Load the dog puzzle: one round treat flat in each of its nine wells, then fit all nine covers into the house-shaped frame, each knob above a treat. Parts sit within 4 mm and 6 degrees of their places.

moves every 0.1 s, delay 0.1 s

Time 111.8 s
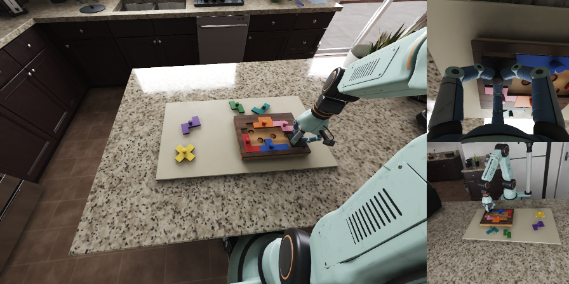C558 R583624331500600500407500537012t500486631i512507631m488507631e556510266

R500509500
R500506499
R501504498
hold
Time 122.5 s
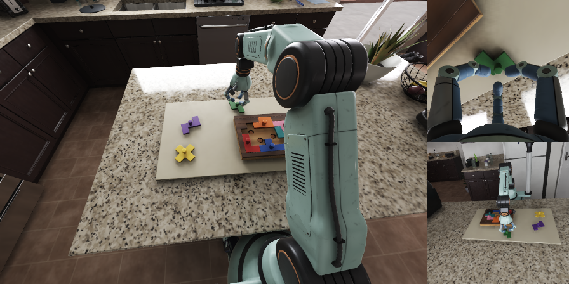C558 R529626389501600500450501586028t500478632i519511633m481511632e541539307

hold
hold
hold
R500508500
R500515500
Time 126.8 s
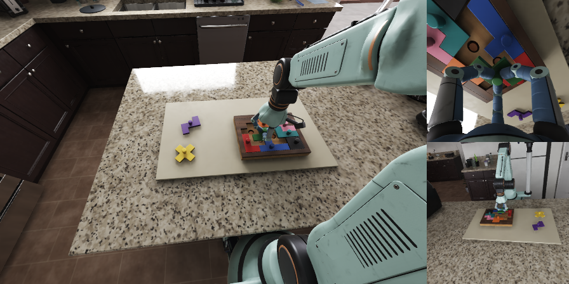C558 R549619335500600500408500462012t500485631i512506632m488507632e550509262

R500504500500501500500
R500508499500502500500
R500511499500502500500
R500512500
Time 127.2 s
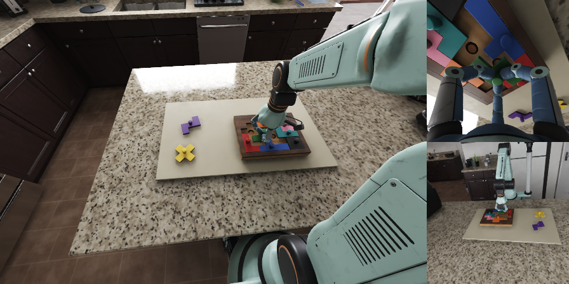C558 R549621335500600500407500464012t500485631i512506632m488507632e550509263

R500512501
R500511500
R500509500
R500507500
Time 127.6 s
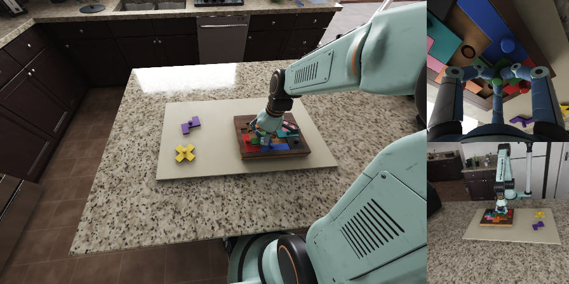C558 R549626335500600500407500464012t500485631i512506632m488507632e550510266

R500505499
R500503498
R500501498
hold
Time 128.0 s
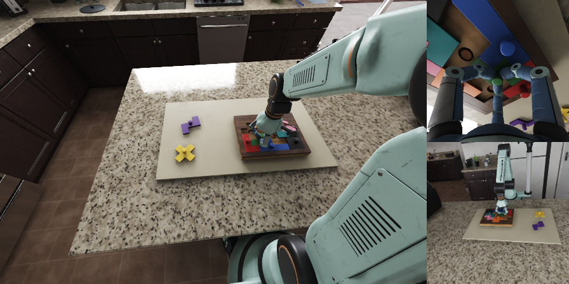C558 R549628335500600500407500464012t500485631i512506632m488507632e550511267

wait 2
Rt500504498i494497497m506496497
Rt500499500i499500500m501500500
Rt500498500i502501500m498501500
R501500500t500496500i503502500m497502500
Rt500494501i506504500m495503500
R500500500t500495500i506504500m494503500
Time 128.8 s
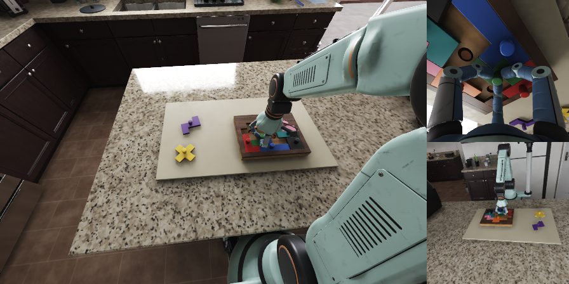C558 R549628335500600500407500464017t500483632i514507632m486508632e550510267

Rt500497500i504503500m496502500
R500499500m499501500
R500492500
R497485500t500500501
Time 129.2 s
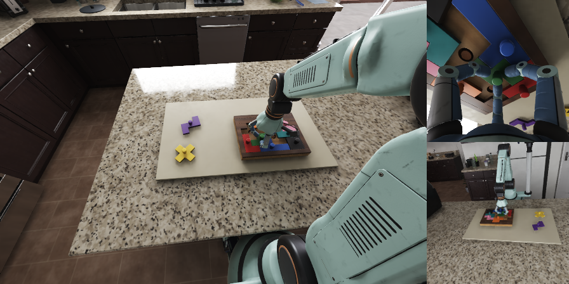C558 R549628335500600500407500464028t500478632i519511632m481511632e550510267

R487480499
R475481496
R461487494
R449495493
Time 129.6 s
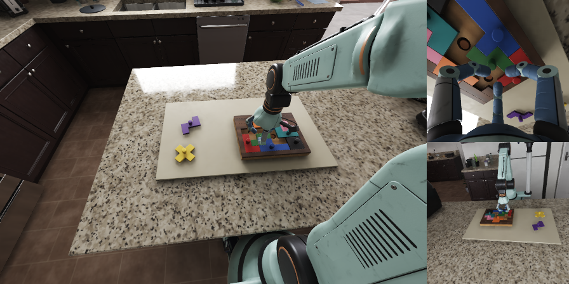C558 R543620334500600501407500464028t500478633i519511632m481511632e549509262

R444499492
R442500491499501501500
R441500491
R441500491
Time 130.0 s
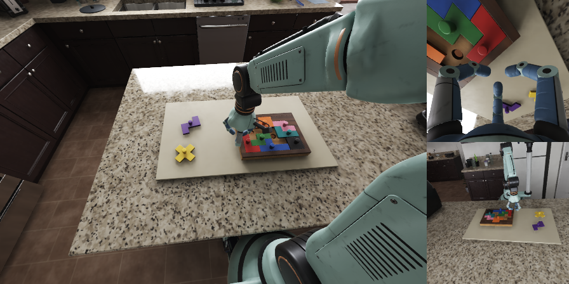C558 R520618330501600500407501465028t500478633i519511632m481511632e546509262

R442500491500500501500
R443500493
R443501493
R444503492
